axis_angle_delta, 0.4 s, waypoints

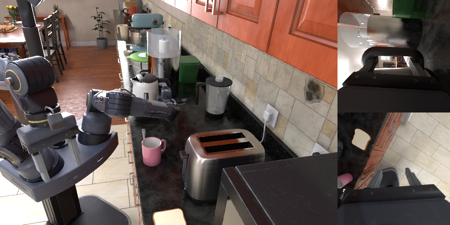R 457 -273 284, 17 -3 -98, -17 -98 0, 66. L 237 489 137, -68 73 0, -1 -1 -100, 87. Camera 897 -505 685, -46 74 -49, 84 54 2

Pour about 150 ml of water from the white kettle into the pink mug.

right position: 0.0 0.0 0.0
left position: 3.8 0.9 4.6; rotation: -0.11 0.12 -0.99 16.3; gripper: 11.0
